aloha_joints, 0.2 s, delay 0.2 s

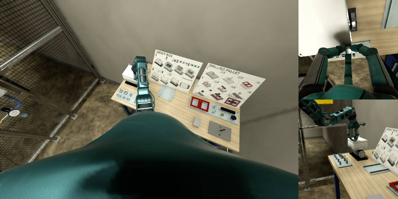R joints -7 39 68 14 -69 158, 640 95 178, 0 0 -100, -88 -47 0, 15, tips 0 -16 152, 14 8 152, -14 8 152. Torso joints 826. Base. Camera 94 1 853, 45 1 -89, 1 -100 0
[-0.123, 0.674, 1.186, 0.249, -1.207, 2.763, 0.10, 0.000, -0.016, 0.152, 0.014, 0.008, 0.152, -0.014, 0.008, 0.152, 0.826, 0.000, 0.000, 0.000]

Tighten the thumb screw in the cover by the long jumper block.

[-0.121, 0.671, 1.189, 0.251, -1.209, 2.761, 0.16, 0.000, -0.021, 0.152, 0.018, 0.011, 0.152, -0.017, 0.010, 0.151, 0.826, 0.000, 0.000, 0.000]
